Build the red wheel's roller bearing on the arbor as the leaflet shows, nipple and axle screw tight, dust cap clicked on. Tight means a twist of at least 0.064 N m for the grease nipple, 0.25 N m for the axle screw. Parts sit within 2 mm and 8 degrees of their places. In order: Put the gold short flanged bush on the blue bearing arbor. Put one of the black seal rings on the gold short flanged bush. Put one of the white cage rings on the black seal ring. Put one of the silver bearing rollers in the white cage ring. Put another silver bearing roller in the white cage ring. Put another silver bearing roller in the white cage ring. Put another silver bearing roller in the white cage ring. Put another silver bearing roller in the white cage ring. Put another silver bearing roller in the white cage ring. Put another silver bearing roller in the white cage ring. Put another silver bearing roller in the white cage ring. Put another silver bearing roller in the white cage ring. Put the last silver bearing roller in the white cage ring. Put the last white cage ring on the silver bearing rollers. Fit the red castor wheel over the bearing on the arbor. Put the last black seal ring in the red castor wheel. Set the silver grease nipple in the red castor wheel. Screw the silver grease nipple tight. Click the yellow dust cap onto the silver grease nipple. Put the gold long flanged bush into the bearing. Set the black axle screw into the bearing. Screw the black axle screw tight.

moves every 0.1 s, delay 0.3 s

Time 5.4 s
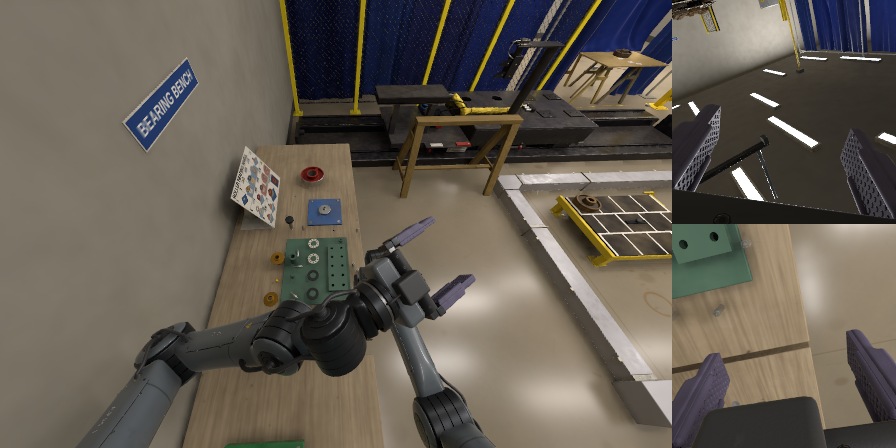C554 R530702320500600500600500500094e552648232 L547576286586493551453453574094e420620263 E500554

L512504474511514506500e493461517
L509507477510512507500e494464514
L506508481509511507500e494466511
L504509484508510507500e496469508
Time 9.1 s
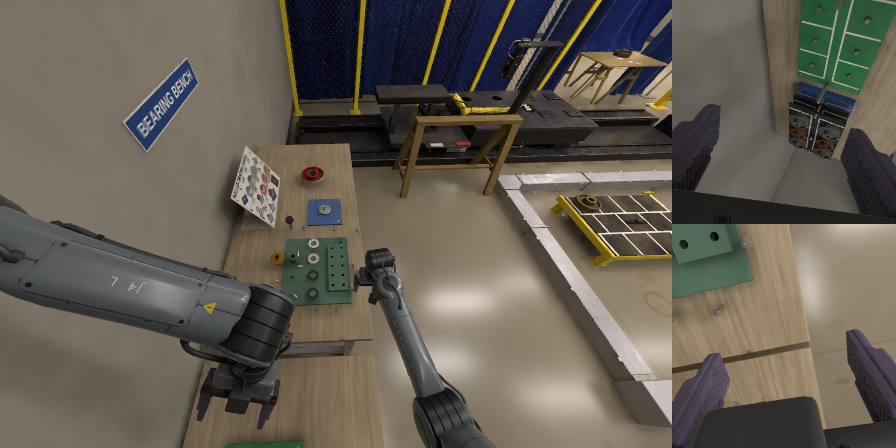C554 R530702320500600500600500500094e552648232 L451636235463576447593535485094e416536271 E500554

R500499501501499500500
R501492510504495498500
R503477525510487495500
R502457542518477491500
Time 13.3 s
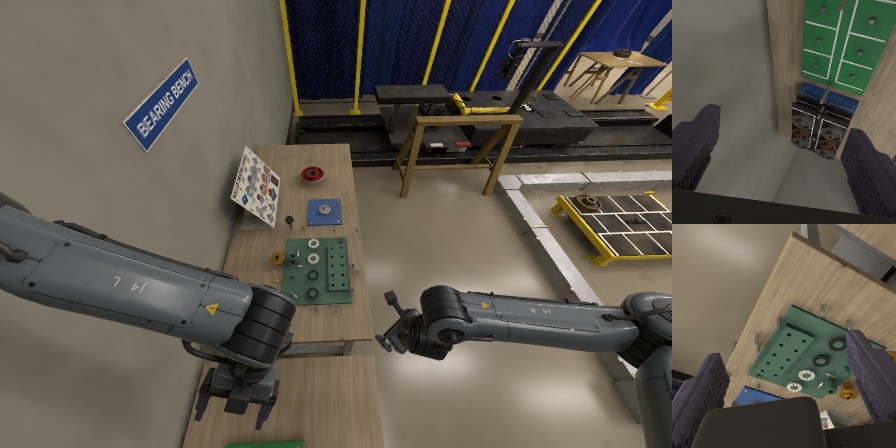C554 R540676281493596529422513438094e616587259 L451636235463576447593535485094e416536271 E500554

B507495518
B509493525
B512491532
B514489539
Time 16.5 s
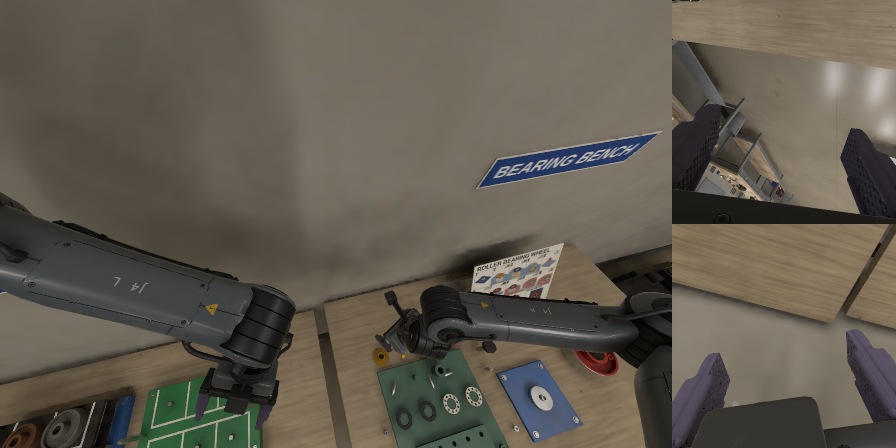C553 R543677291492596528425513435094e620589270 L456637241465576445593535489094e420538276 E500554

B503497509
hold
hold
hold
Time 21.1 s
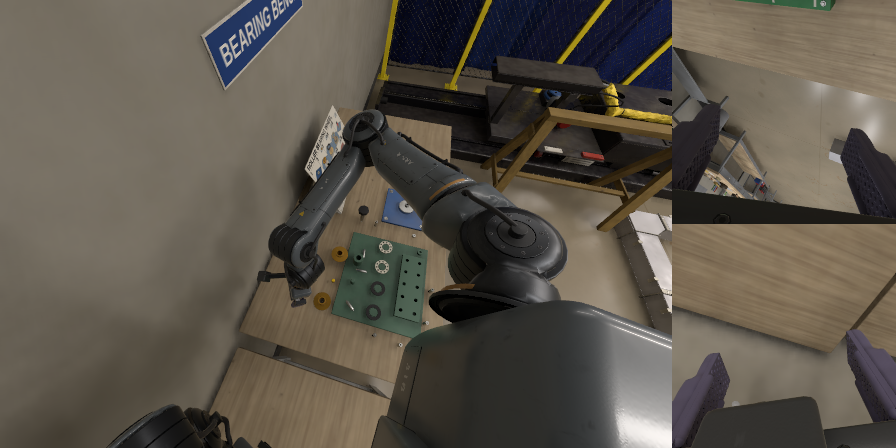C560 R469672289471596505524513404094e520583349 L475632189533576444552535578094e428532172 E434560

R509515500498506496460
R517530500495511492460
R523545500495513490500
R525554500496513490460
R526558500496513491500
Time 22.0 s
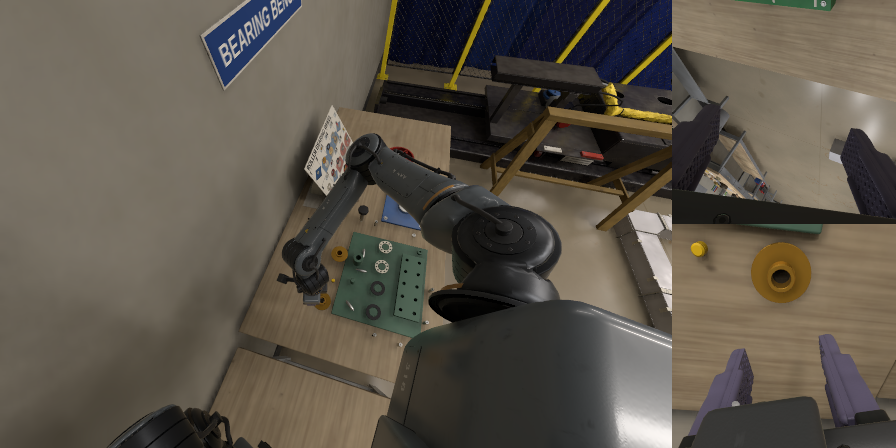C560 R482705295495600501494501400050e520598351 L472630194534576444551535579094e425531177 E434560

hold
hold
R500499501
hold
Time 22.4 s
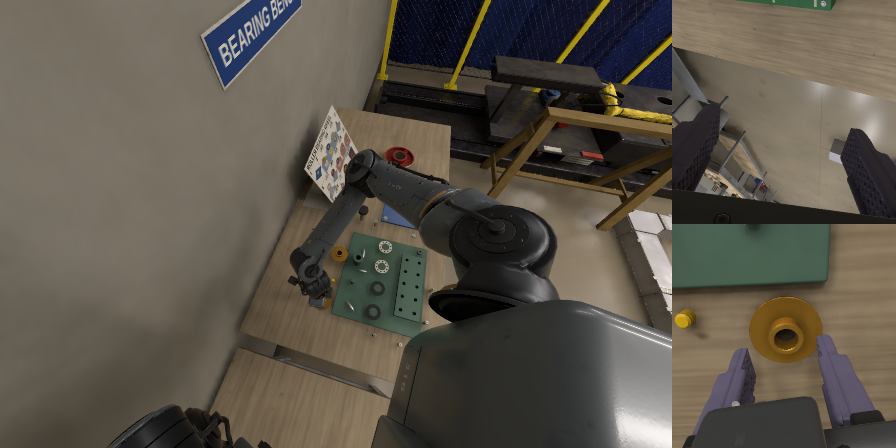C560 R485713295501600500487500401050e519603348 L472630194534576444551535579094e425531177 E434560

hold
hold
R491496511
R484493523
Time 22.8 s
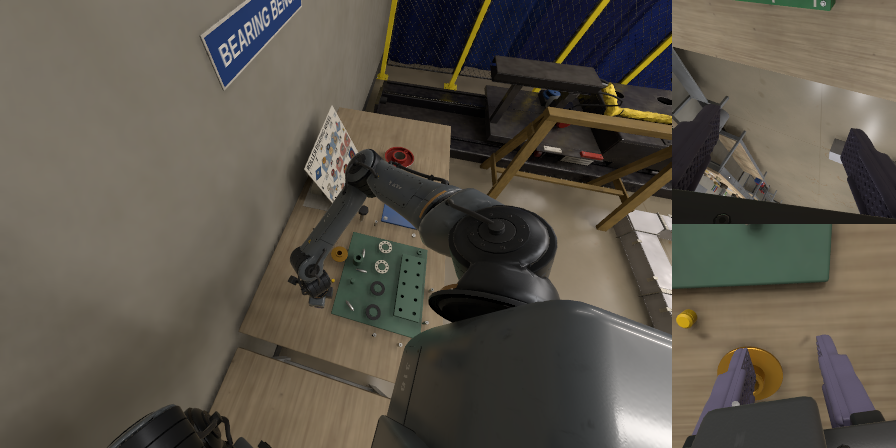C560 R488714290500600500487500401050e523604343 L475632189533576444552535578094e428532172 E434560

R481498529
R483505526
R490505515
R496502505
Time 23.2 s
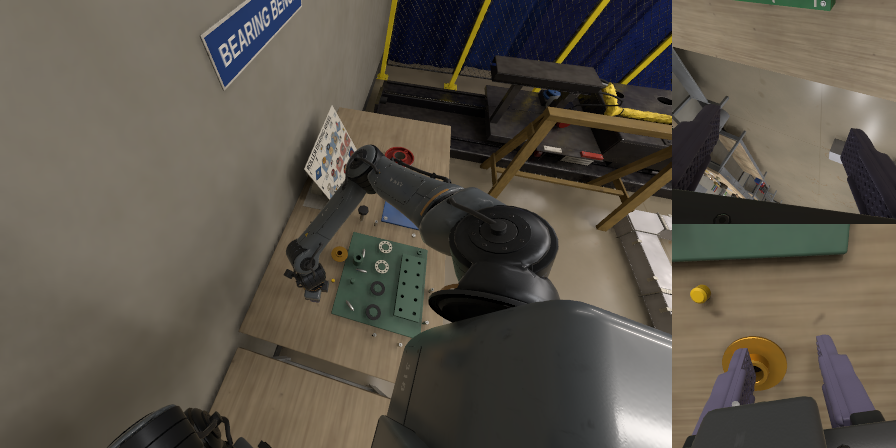C560 R478712305500600500487500401050e520600350 L472630194534576445551535579094e425531177 E434560

hold
hold
R497505504
R495511508
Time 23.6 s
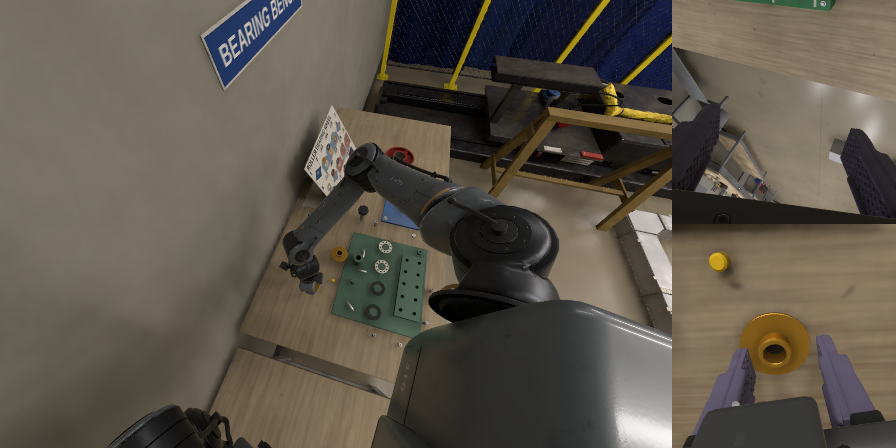C560 R480714302500600500487500401050e523601344 L475632189533576444552535578094e428532172 E434560

R495514507
R497515504
R499513501
R500510500
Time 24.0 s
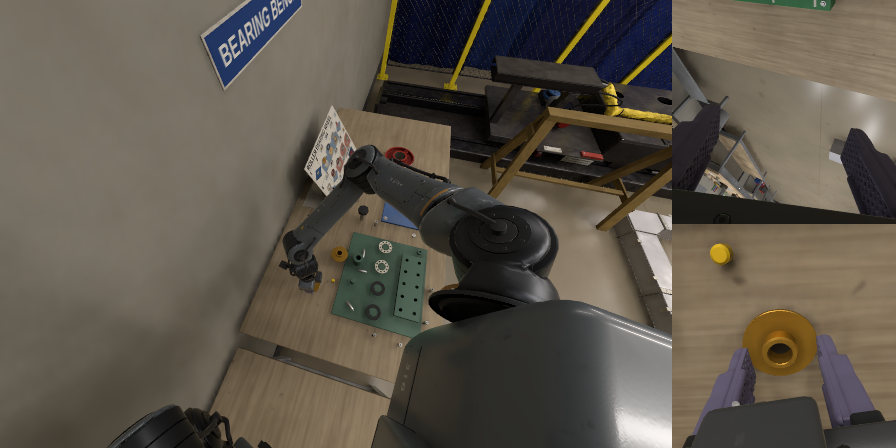C560 R478718304500600500487500401050e522603343 L475632189533576444552535578094e428532172 E434560

R500505501
hold
hold
R500500500501500501460
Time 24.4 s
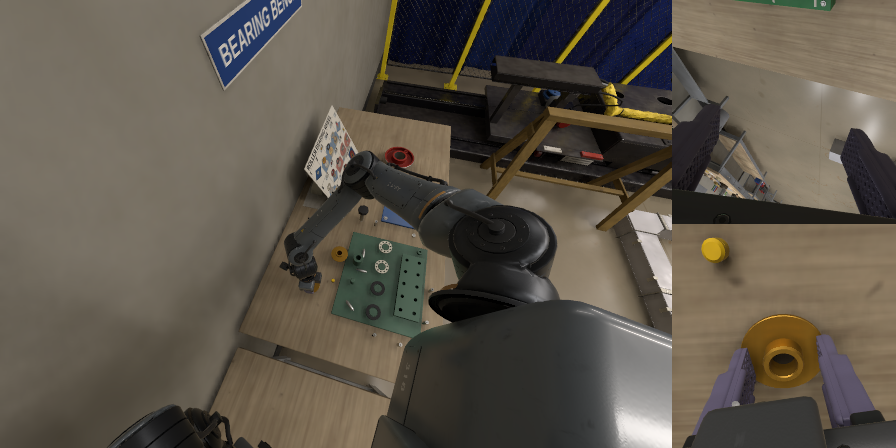C560 R474721310500600500487500401050e518604347 L472630194534576444551535579094e425531177 E434560

R500500500501500501460
R500500500500500500460
R500500500
R500500500500500500460
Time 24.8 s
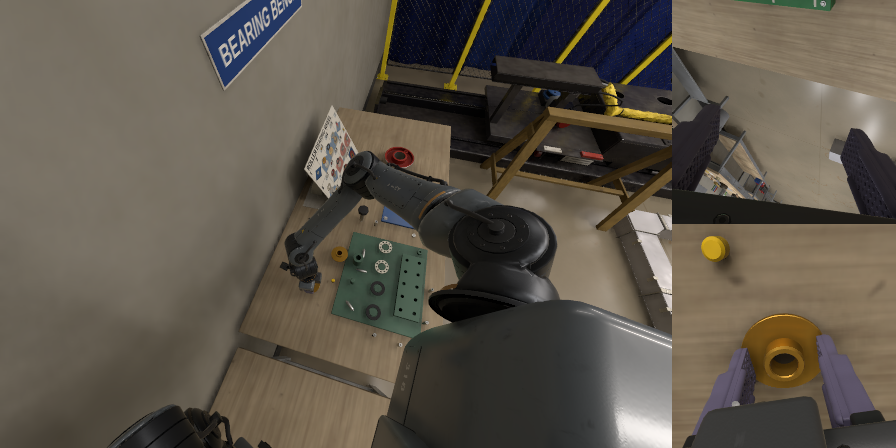C560 R478723304500600501487501401050e522605342 L475632189533576444552535578094e428532172 E434560

R500500499500500500469
hold
hold
R500496500
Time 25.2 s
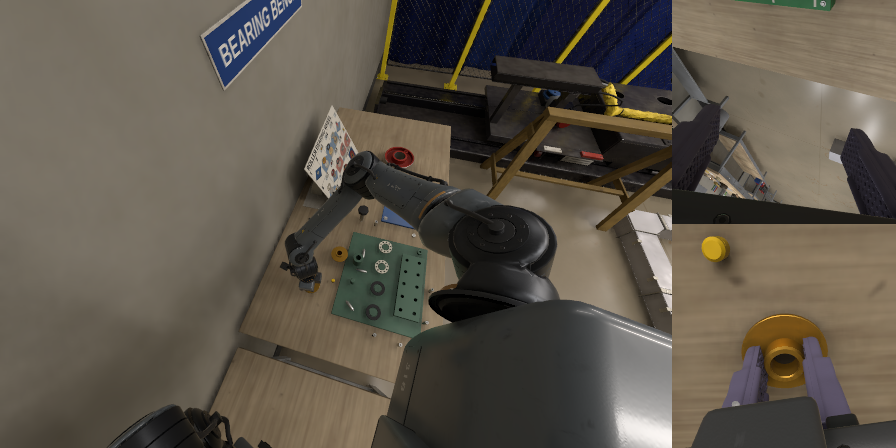C560 R478723304500600500487500401030e522605342 L475632189533576444552535578094e428532172 E434560

R500487500
R506477506500502500500
R518469517500505500500
R530470526500506500500
R538476532499506499500
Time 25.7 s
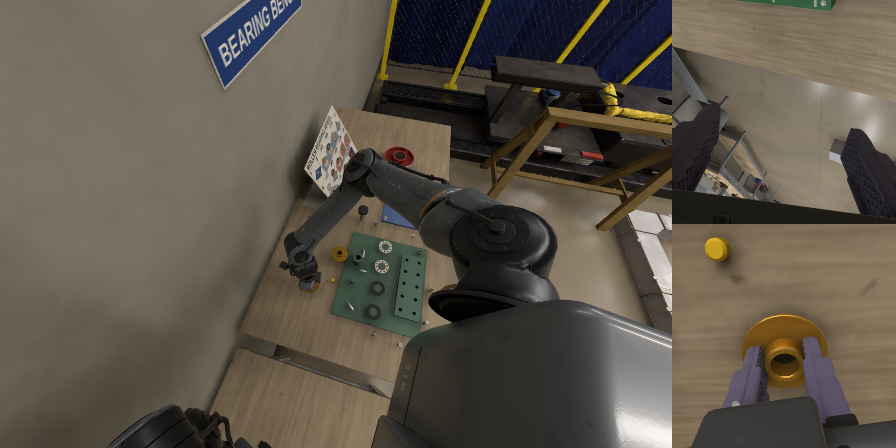C560 R476714312500600500485500401030e520601350 L472630194534576444551535579094e425531177 E434560

R542484534499506499500
R543488537500505500500
R544491537500505500500
R545493537500506500500
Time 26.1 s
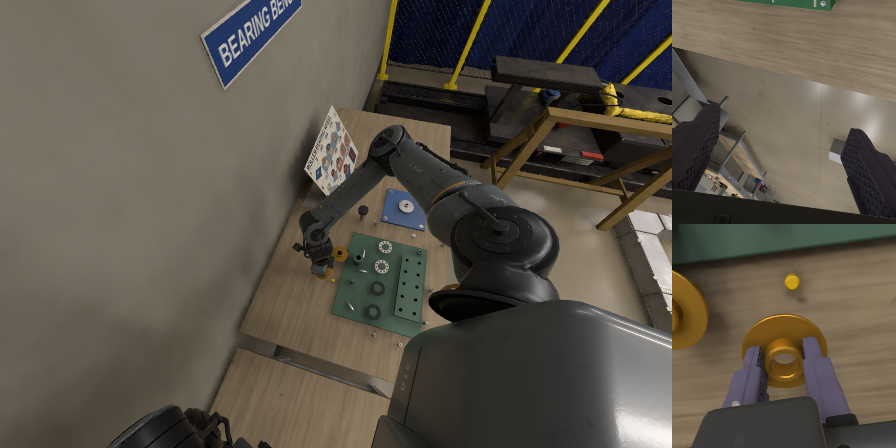C560 R494706318500600500477500403030e543592354 L475632189534576444551535578094e428532172 E434560

R544495537500506500500
R544496537500505500500
R544496537500505500500
R544497537500505500500
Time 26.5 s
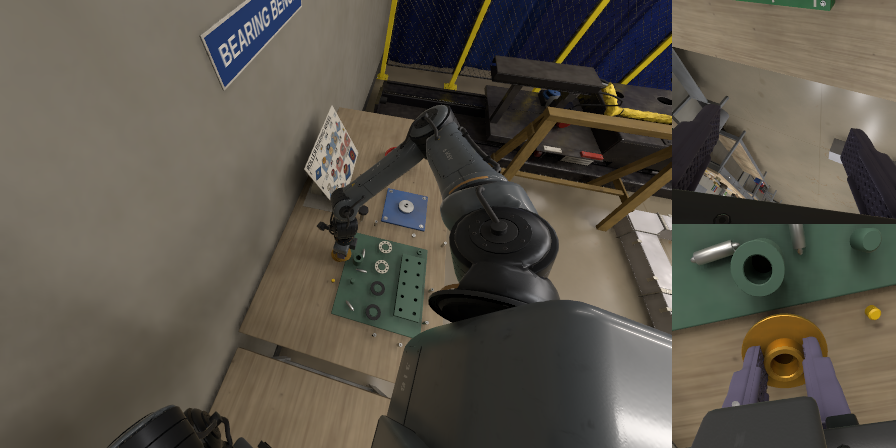C560 R516703337500600500467500405030e565583356 L475632189534576444552535578094e428532172 E434560

R544498537500505500500
R544499537500506500500
R544500537500506500500
R545500538500505499500
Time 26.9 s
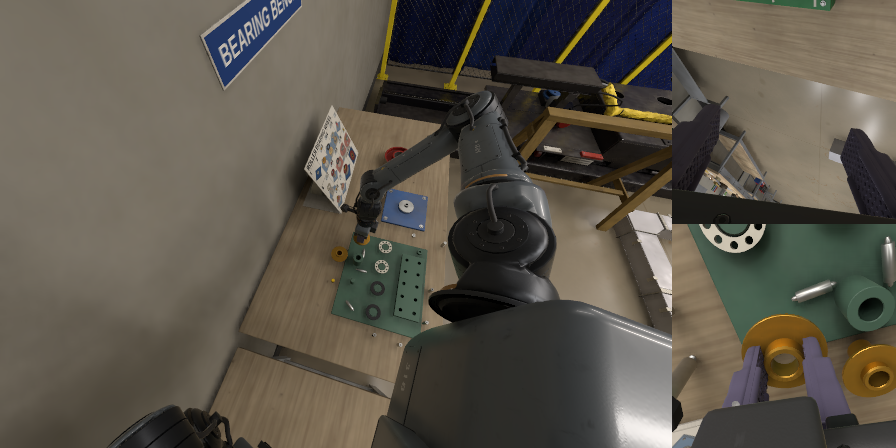C560 R536702353500600499460499408030e582575354 L475632189533576444552535578094e428532172 E434560

R545501538500505499500
R544502537501506500500
R544502537501506500500
R545503537500506500500e505501497
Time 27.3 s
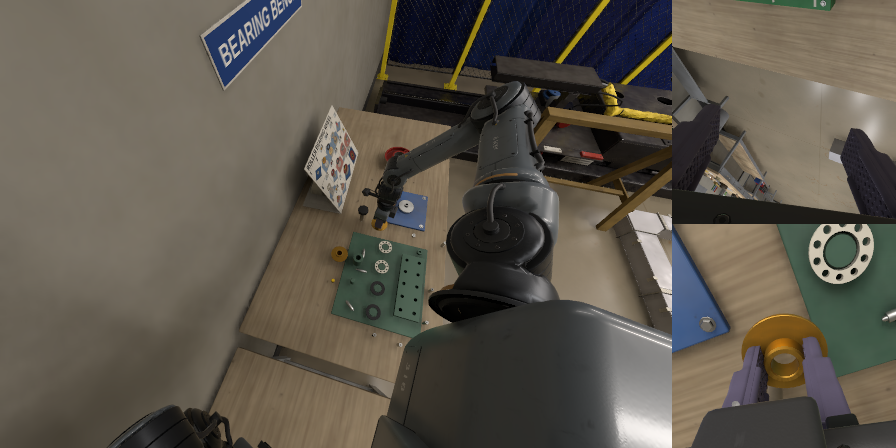C560 R550701374501600499454499411030e586568357 L472630194534576445551535579094e425531177 E434560

R544505537500506500500
R543506537500506500500
R538509532500505500500
R528515524501505500500
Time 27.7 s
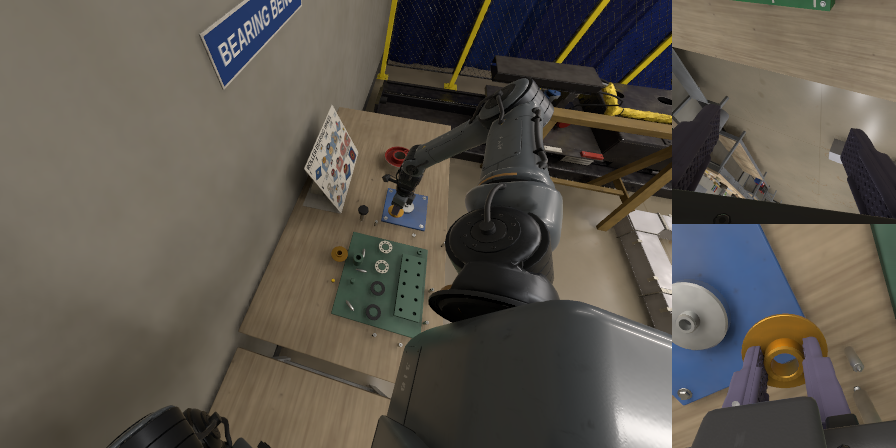C560 R576704386500600499444499417030e591569350 L475631189533576444552535578094e428532171 E434560

R516514513501504499500
R506507505
hold
hold
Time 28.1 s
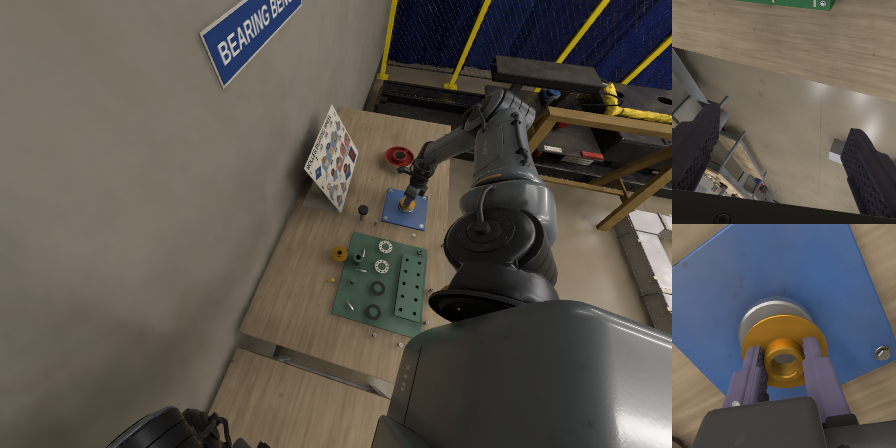C560 R586709395500600499439500420030e586575352 L475631189533576444552535578094e428532171 E434560

hold
R499502500
R498504501501500501500
R498506500
R499506500e493504502
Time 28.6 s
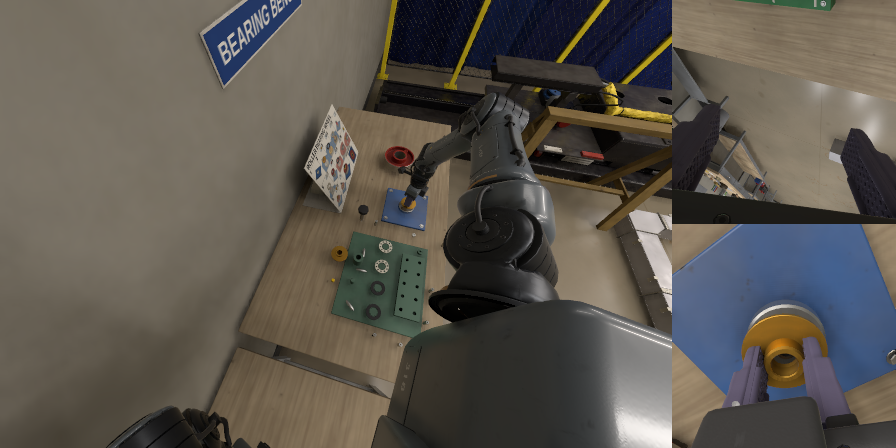C560 R582708401501600500440500420030e582575358 L472629194534576444551535579094e425530177 E434560

R500508500
R500508500
R500506499
hold
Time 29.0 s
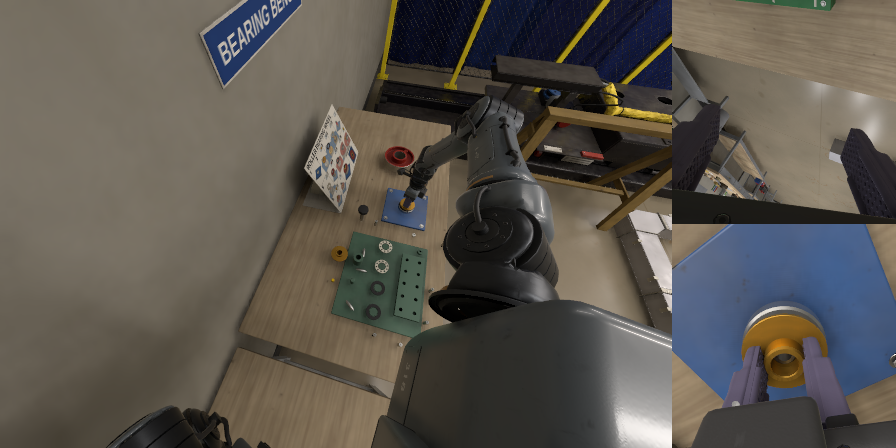C560 R581711401500600500440500420030e579577358 L472629194534576444551535579094e425530177 E434560

hold
hold
R500500500
hold
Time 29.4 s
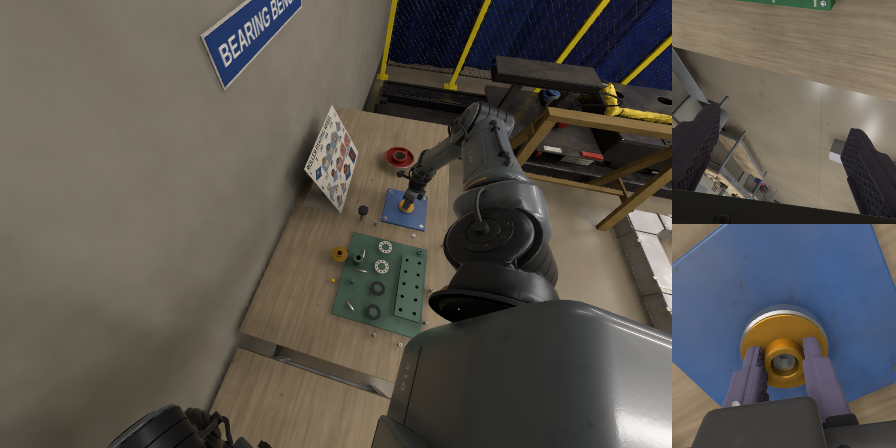C560 R585715395500600500439500420030e582580353 L475632189533576444552535578094e428532172 E434560

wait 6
R500499500500500500540
R500500500
hold
hold
hold
hold
hold
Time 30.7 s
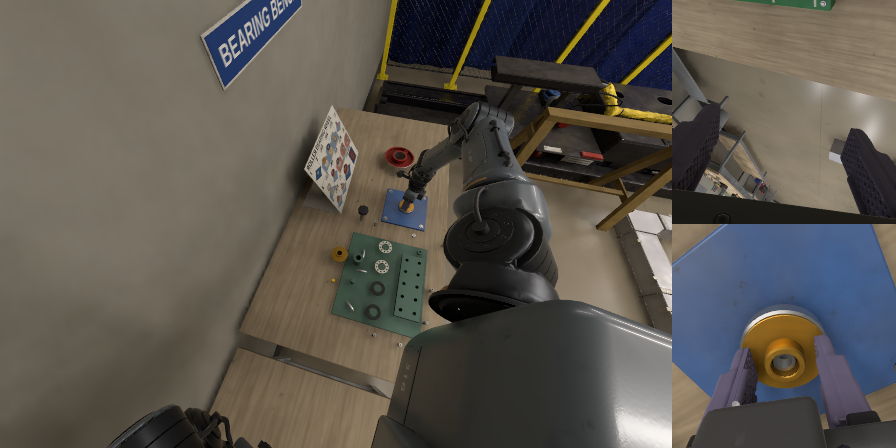C560 R585715395500600501439500420062e582580353 L475632189533576444552535578094e428532172 E434560

R499492499
R499481497500499500500
R494474485500496500500
R486474468499494500500
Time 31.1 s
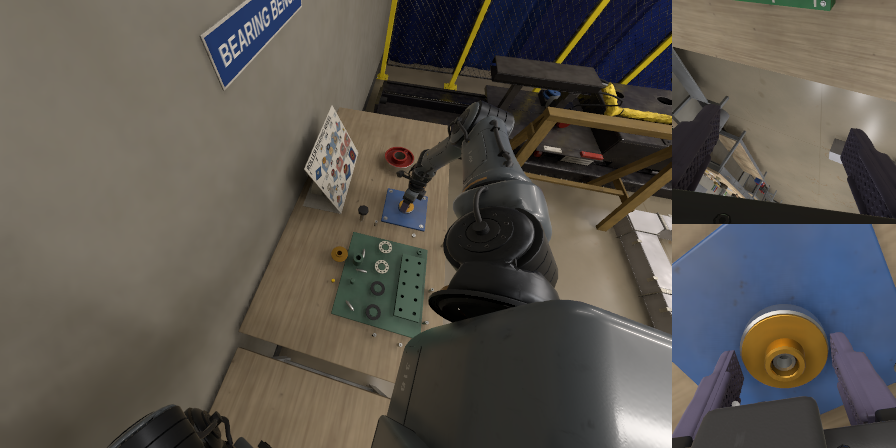C560 R585713395500600501440500420070e583579353 L475632189533576444552535578094e428532172 E434560

R480480456499492500500
R478487451500492500500
R477492449500493500500
R477496449499493500500
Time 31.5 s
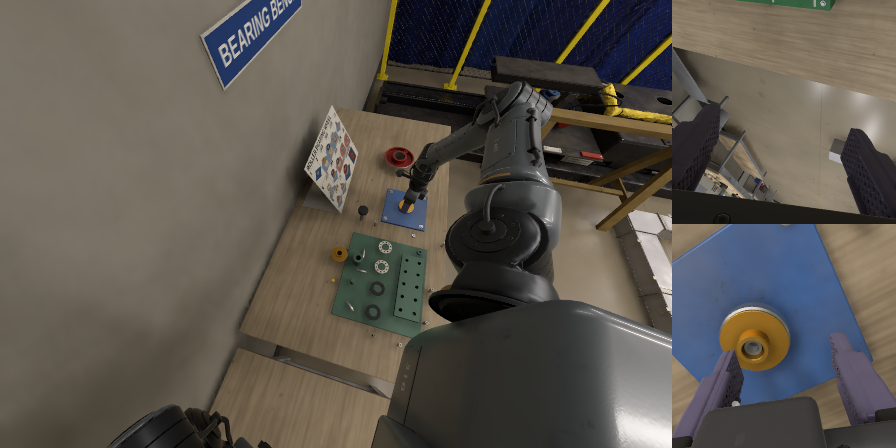C560 R579703380500600501448500415070e594567349 L475632189533576444552535578094e428532172 E434560

R477498449499493500500e505498497
R477500449499493500500e502501499
R477501449500493500500e497504502
R476502449500493500500e491507505
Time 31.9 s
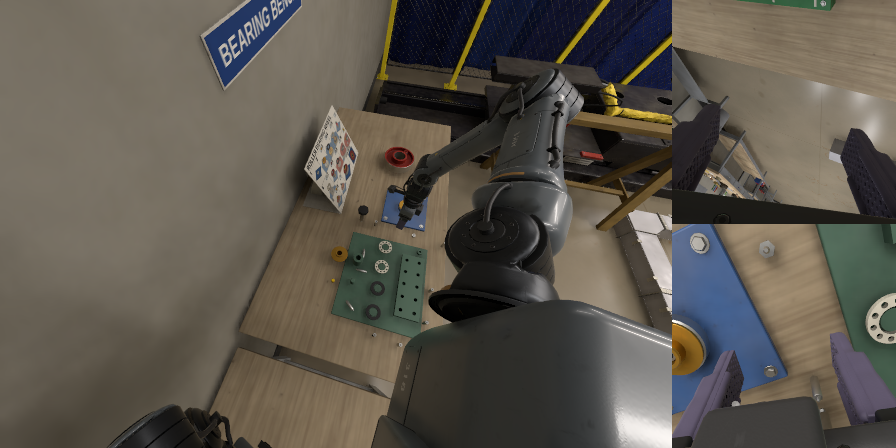C560 R570701360500600500456500410070e598563346 L475632189533576444552535578094e428532172 E434560

R477504449499493500500e488511507
R477505449499493500500e485516508
R477506450500493500500
R477507450500493500500
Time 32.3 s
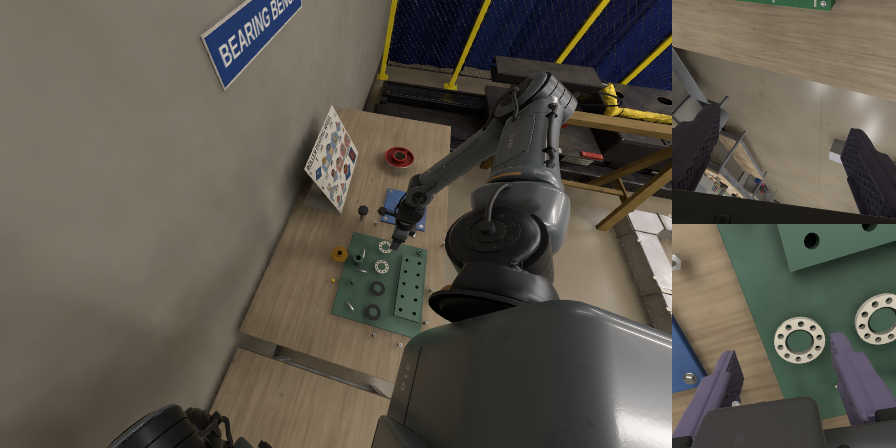C560 R555704340500600500467500405070e592568353 L472634193533576444552535578094e424535177 E434560

R477508449499493500500
R477509449499493500500
R480511456500493500500
R484513465500493500500
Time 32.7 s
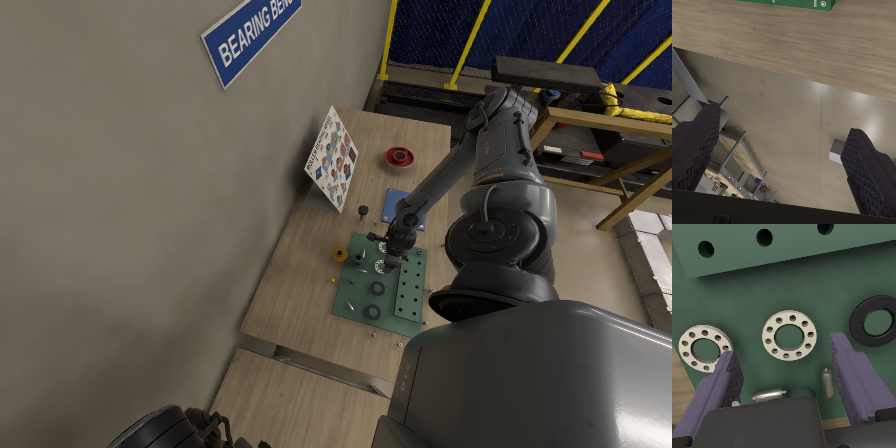C560 R549705315500600500477500403070e584576352 L475632189533576444552535578094e428532172 E434560

R490510478500495500500
R496504491
R500501499500499500500
R501500501
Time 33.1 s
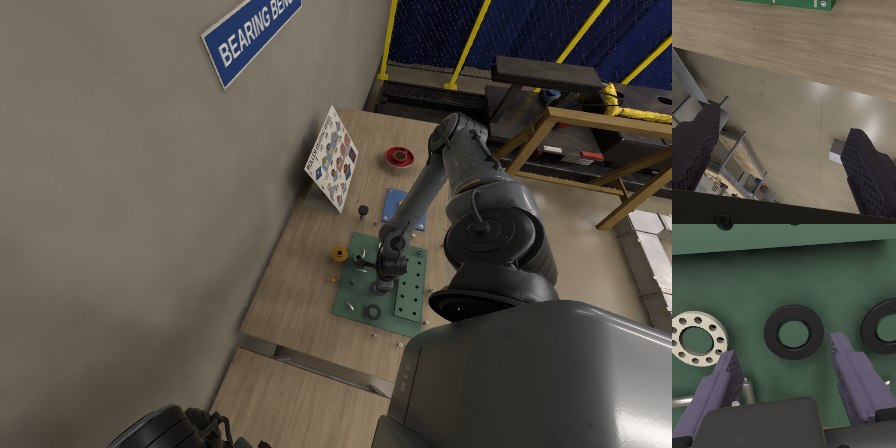C560 R538708305500600500487500401070e567588359 L472630194534576444551535578094e425531177 E434560

hold
R501504500
R502511500e494505500
R502514500e492507499
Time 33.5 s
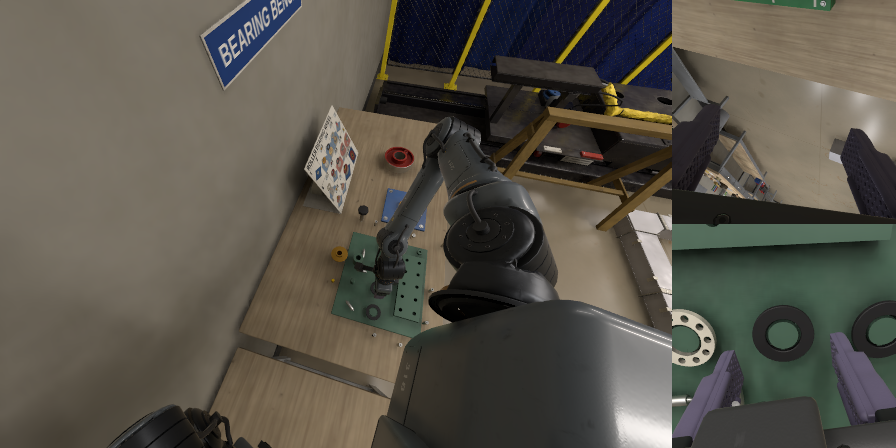C560 R542710299500600500487500401070e571590354 L475632189533576444552535578094e428532172 E434560

R500515500e493508499
R501513500e494508498
R500510499
R500506500
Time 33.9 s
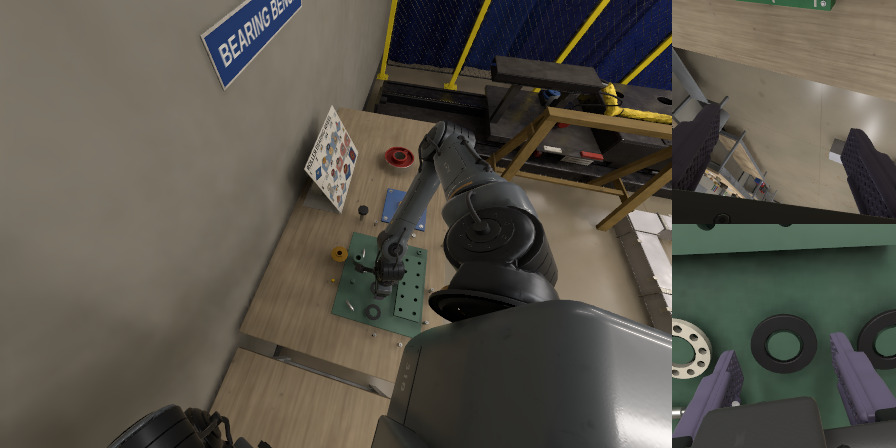C560 R539715305500600500487500401070e564592359 L472630194534576444551535579094e425531177 E434560

hold
hold
hold
R500500500500500500460
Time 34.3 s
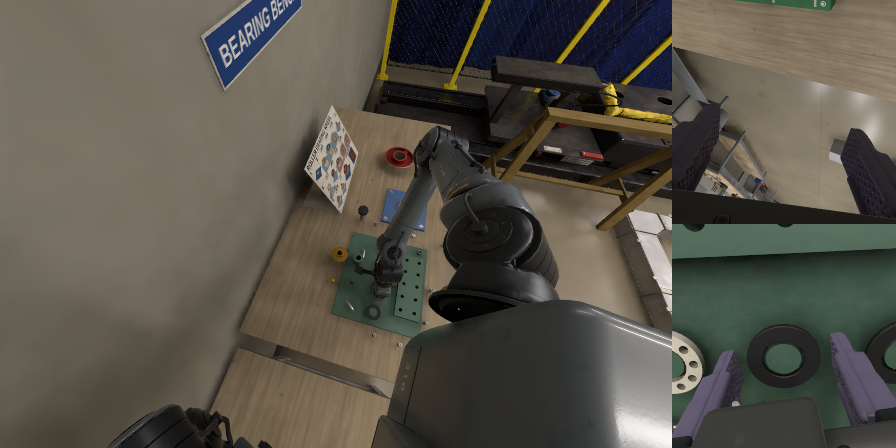C560 R540721304500600500487500401070e563597357 L472634193533576444552535578094e424535177 E434560

R500500500500500500460
R500500500500500500460
hold
R500500500500500500460
R500500500500500500460
R500498500500500500490
R500491501500500500490
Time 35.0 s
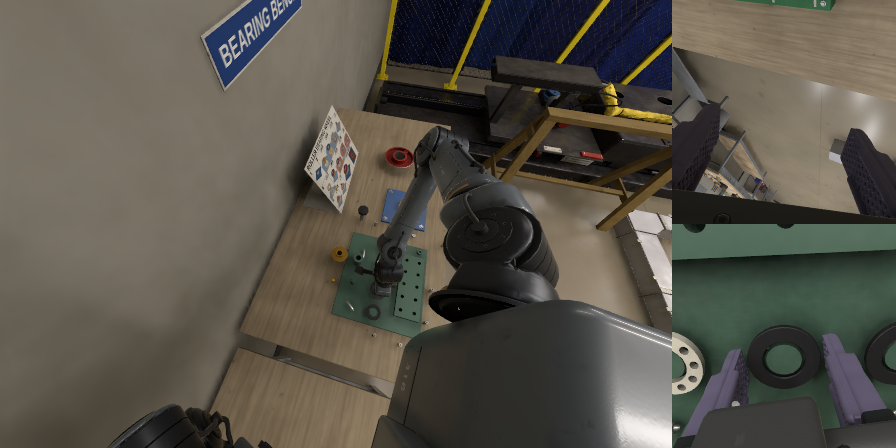C560 R540721304500600500487500401055e563597357 L472634193533576444552535578094e424535177 E434560

R502484505500500500490
R509481521
R516483537
R521487547
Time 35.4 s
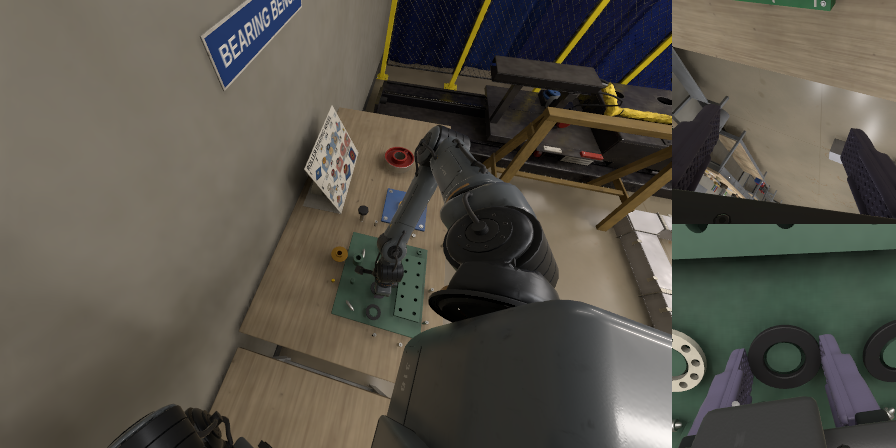C560 R540716306500600500485500401054e567594358 L470633195532576444553535577094e422534179 E434560

R522490550
R523493552
R524494552
R523495552
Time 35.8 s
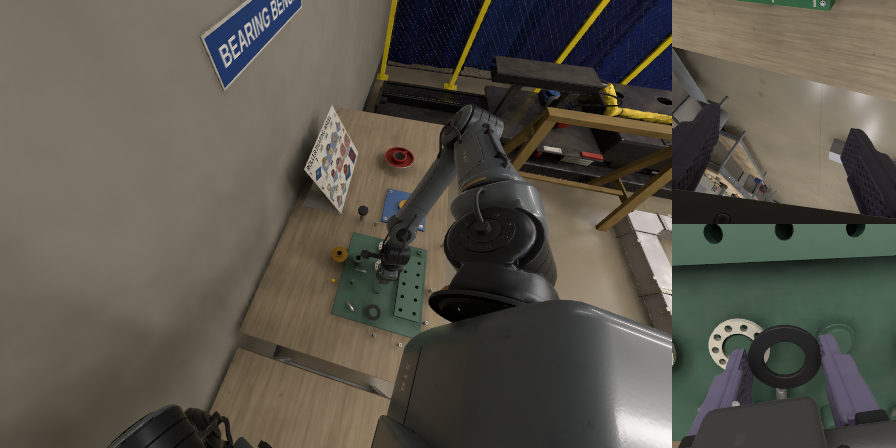C560 R548711324500600500487500401054e581579357 L472634193533576444552535578094e424535177 E434560

R523496552
R523497553e513489494
R524498552e510493496
R524498552e506498498
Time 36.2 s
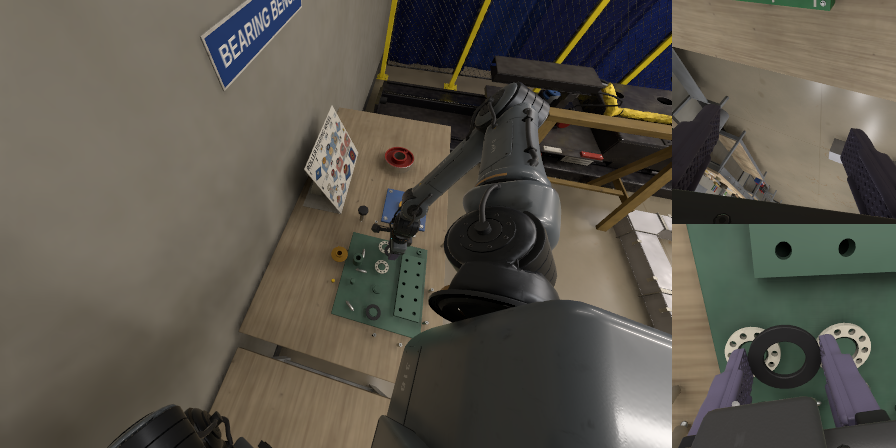C560 R559708347500600500487500401054e590570354 L472634193533576444552535578094e424535177 E434560

R523498553
R523500552
R523501551
R523502552
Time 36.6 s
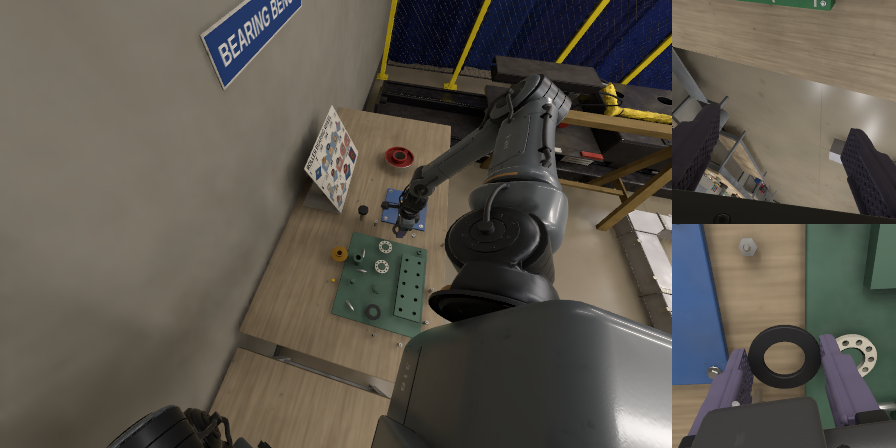C560 R567704369500600500487500401054e592564354 L472630194534576445551535579094e425531177 E434560

R521505550
R517511538
R511514525
R506509512
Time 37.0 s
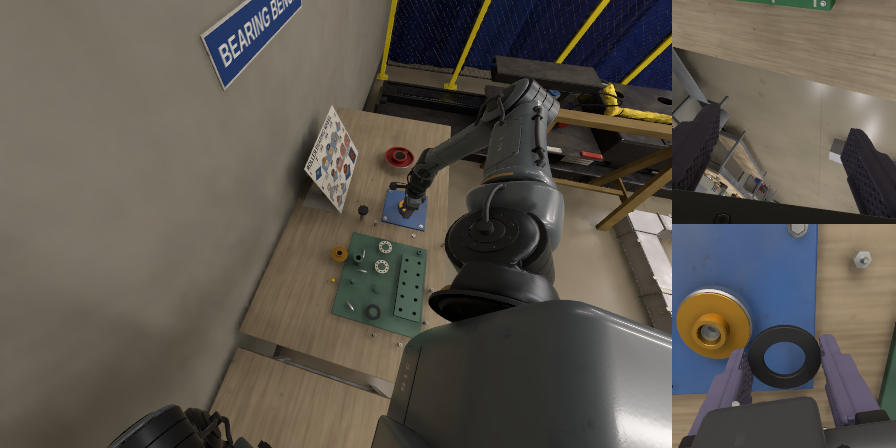C560 R582706388500600499487499401054e590571351 L475632189533576444552535578094e428532172 E434560

hold
hold
hold
R499504500
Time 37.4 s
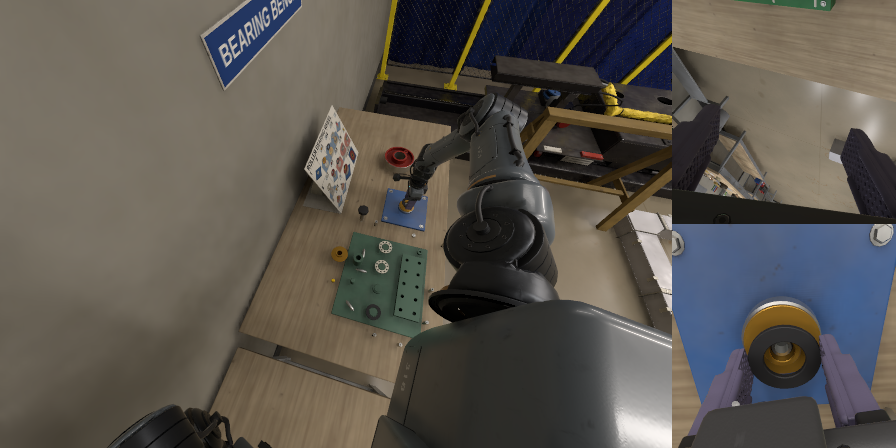C560 R581709401500600500487500401054e582575358 L472630194534576444551535579094e425531177 E434560

R499507500501500500500
R500507499
R501506500
R500509501
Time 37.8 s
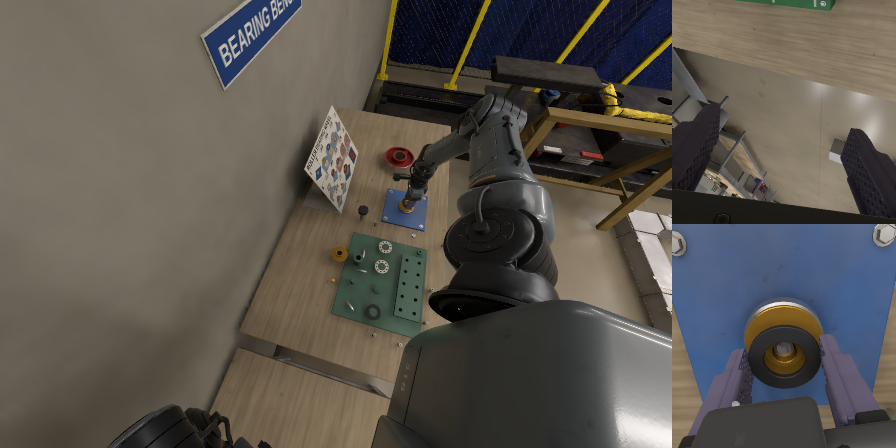C560 R585712395500600500487501401054e585577352 L475632189533576444552535578094e428532172 E434560

R499511500
R500507499
hold
hold
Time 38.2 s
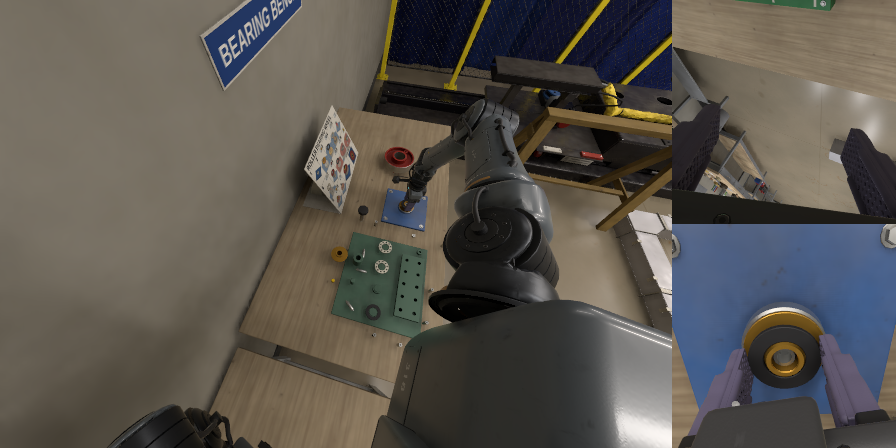C560 R585716395500600501487501401054e582581353 L475632189533576444552535578094e428532172 E434560

R500500500
hold
hold
hold
R500500500500500500518
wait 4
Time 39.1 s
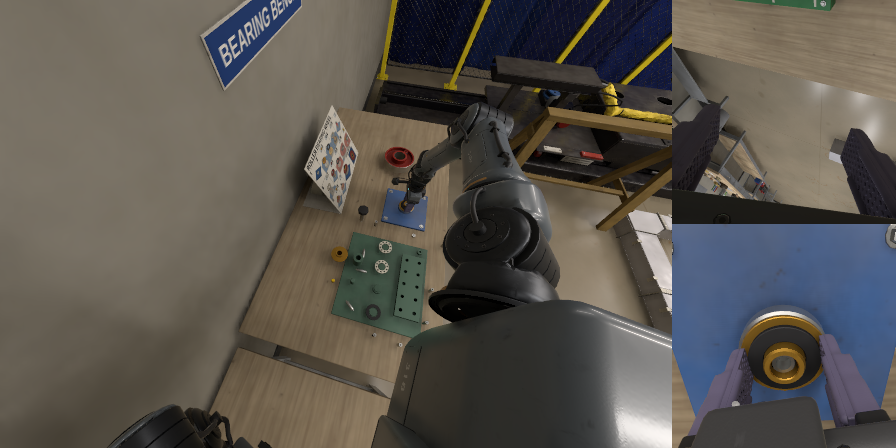C560 R585716395500600501487501401054e582581353 L475632189533576444552535578094e428532172 E434560

hold
R499496499
R497485496500498500500
R492478487500496500500
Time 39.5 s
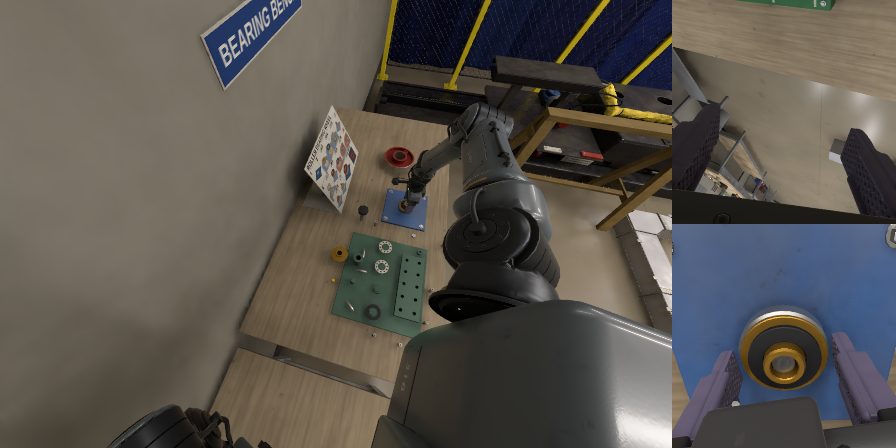C560 R585716395500600501487501401072e582581353 L475632189533576444552535578094e428532172 E434560

R483480470500494500500
R474486456499492500500
R471491450499491500500
R471495450499491500500
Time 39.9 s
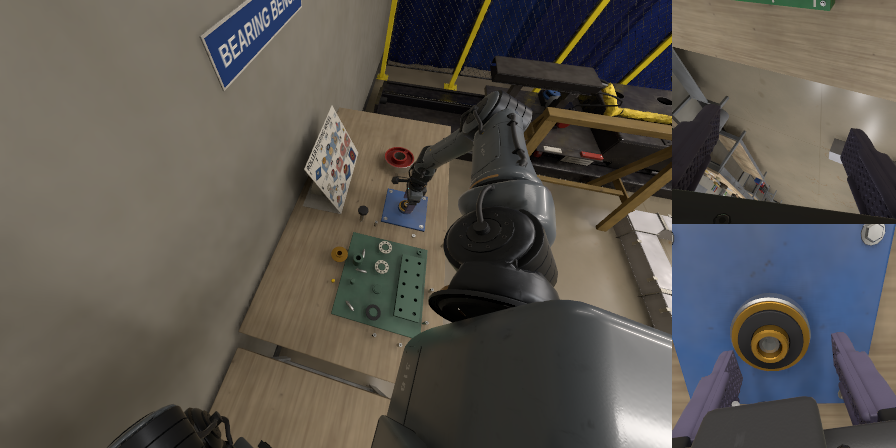C560 R581708388500600501492501400072e589572351 L475632189533576444552535578094e428532172 E434560

R471499449499492500500
R471501449500492500500
R470503449500491500500
R472506453499491500500
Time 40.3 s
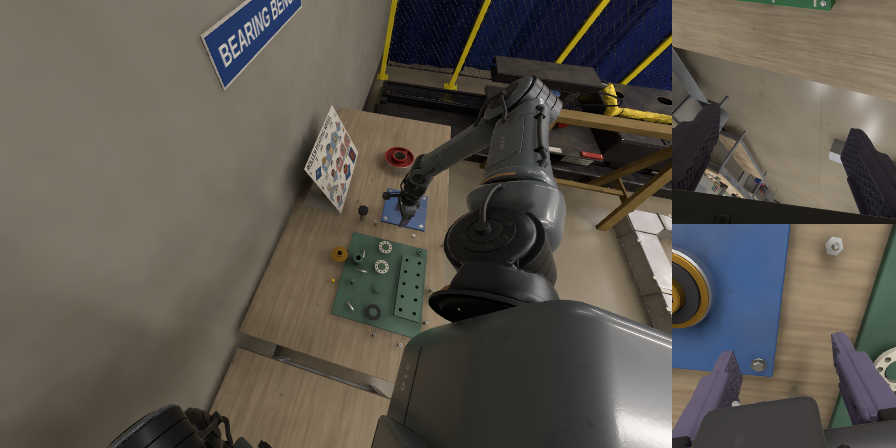C560 R567706363500600501507501400072e593567349 L475632189533576444552535578094e428532172 E434560

R478510462499492500500
R485511473499494500500
R493507487
hold
